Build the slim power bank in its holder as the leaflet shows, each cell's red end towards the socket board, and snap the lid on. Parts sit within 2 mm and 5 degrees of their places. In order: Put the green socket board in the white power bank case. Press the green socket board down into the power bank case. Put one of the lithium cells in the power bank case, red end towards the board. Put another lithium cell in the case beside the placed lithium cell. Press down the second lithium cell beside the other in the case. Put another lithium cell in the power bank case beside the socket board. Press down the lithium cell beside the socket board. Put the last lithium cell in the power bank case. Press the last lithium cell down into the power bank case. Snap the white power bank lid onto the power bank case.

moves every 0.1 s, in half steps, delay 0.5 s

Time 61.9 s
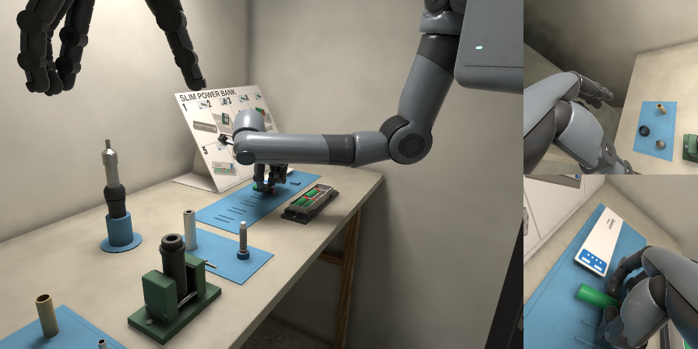C519 R508588469500600500562500578004t518532607i525560609m506544566r487541558e579541429 L471505330500600500599500515096t517513622i529394623m506393625r482393621e550462262

R531460488498462498500
R544464484498444498500
R559472481497430495500
R568480476497418493500e637474551
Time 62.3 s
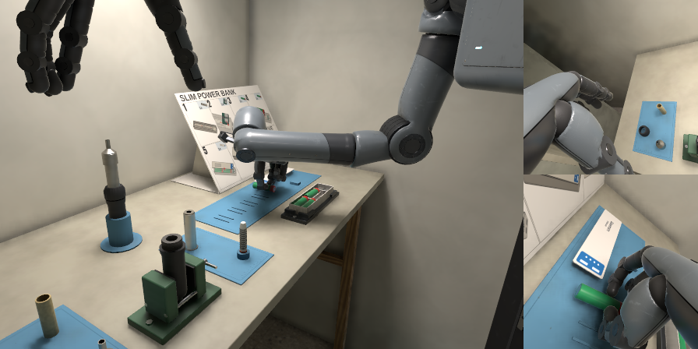C519 R508584468500600500559500581004t517532607i525560609m506545563r487542557e581541429 L471505330500600500599500515096t517513622i529394623m506393625r482393621e550462262

R572488473497414493500e644454565
R573496471497414493500t501508498i500492496r500501499e641436562
R569504471499418494500e630420556
R564512474499424494500e610410552
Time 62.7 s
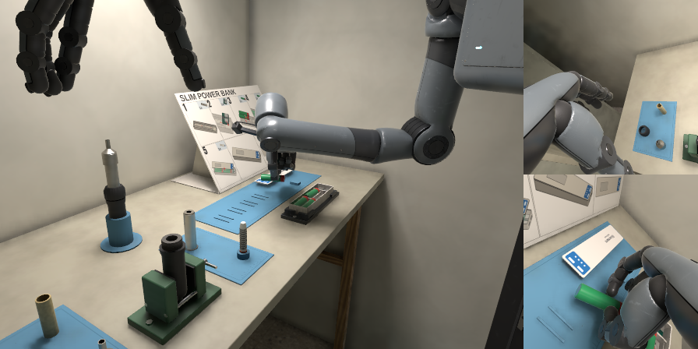C519 R518577465503600499523501597004t517532607i525560609m506545563r486542557e599541433 L471505330500600500599499515096t517513622i529394623m506393625r482393621e550462262

R551518479499438494500e579418544
R535520488500456498500e548438534
R517516495500472500500
R506512501498486500500
